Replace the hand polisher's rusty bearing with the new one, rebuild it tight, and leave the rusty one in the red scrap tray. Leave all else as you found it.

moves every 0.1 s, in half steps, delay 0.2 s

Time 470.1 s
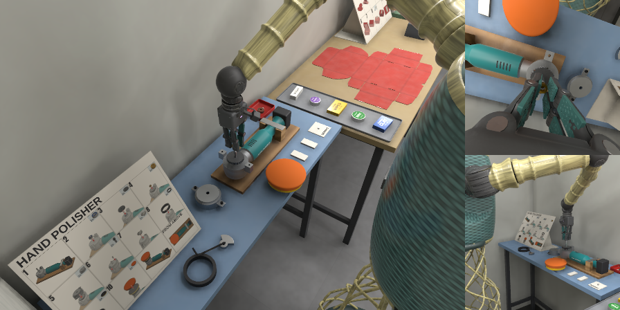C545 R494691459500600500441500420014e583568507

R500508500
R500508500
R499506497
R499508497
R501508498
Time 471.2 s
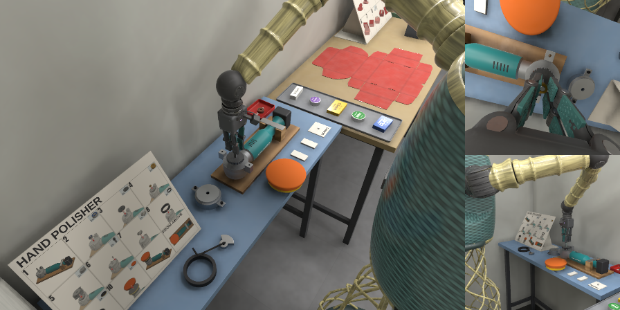C545 R494695459500600500440500420014e582570507

R502518501
R500522500
R500524500
R500522500
R500518500
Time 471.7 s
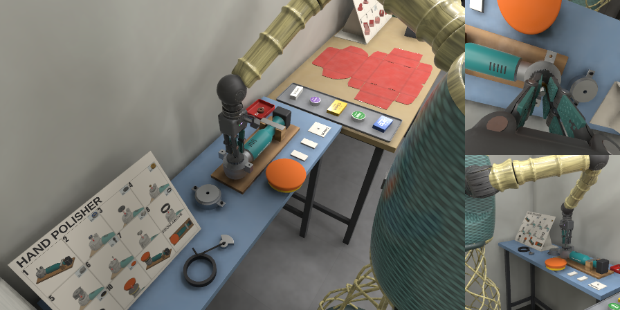C545 R494699459500600500440500420014e581572507

R500514500
R500510500
R501508498
R499506497
R501510498
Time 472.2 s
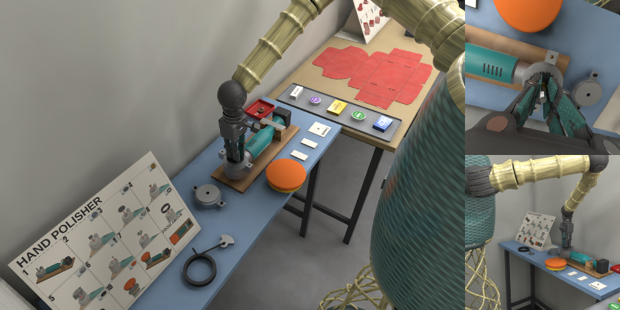C545 R494703459500600500440500420014e579575507

R501512498
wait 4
R501506498
R501500498500500500518
R501498498
hold
R501494498
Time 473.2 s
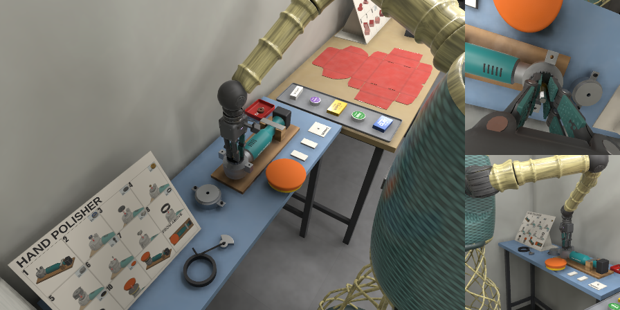C545 R494703459500600500440500420014e579575507

hold
R498498499
hold
R500498500
hold
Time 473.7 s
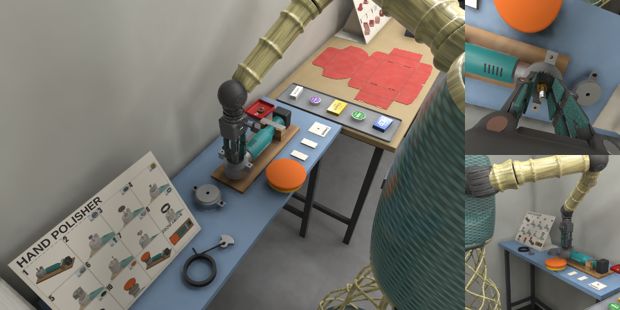C545 R494702459500600500440500420032e579574507

hold
hold
R499486497500500500505
R499468497500500500515
R499446497
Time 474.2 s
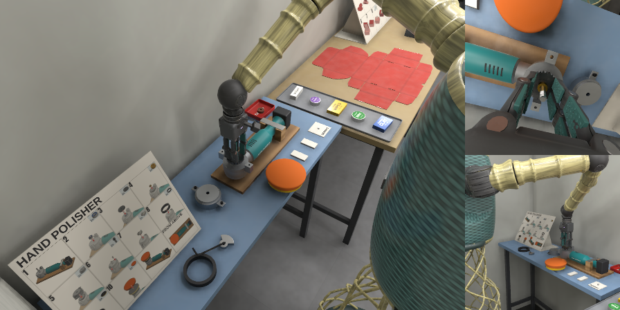C545 R494702459500600500440500420032e579574507

R496436492500500500514
R480450477
R462476461501500498519
R448498446
R441510435500500500521
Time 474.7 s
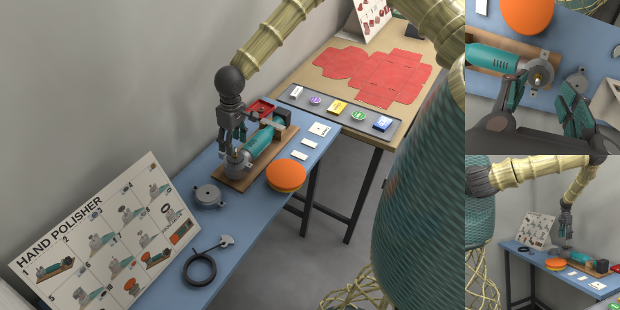C545 R493690457500600500440500420061e581567506

R442514432
R443516434500500500514
R451534443
R459554456499500502504
R472572470
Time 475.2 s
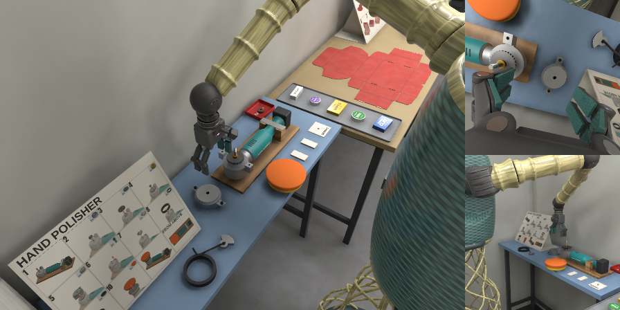C545 R476692439501600500440501420102e562569496

R482578484
R494576494
R500566500
R502548501
R502532501
